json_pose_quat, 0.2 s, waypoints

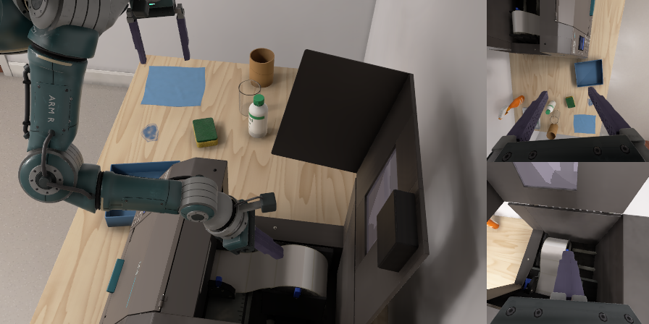R 192 -459 357, 51 -27 -82, -62 -78 -13, 0. L 239 -22 510, 2 -12 -99, -81 58 -9, 80. Camera -181 -857 1232, 39 53 -75, 80 -60 0
{"right": {"position": [0.192, -0.459, 0.357], "rotation": [0.040, 0.893, -0.331, 0.301], "gripper": 0.000}, "left": {"position": [0.239, -0.022, 0.510], "rotation": [0.020, 0.454, -0.889, 0.059], "gripper": 0.080}}

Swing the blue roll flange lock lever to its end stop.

{"right": {"position": [0.196, -0.457, 0.353], "rotation": [0.043, 0.885, -0.339, 0.316]}}
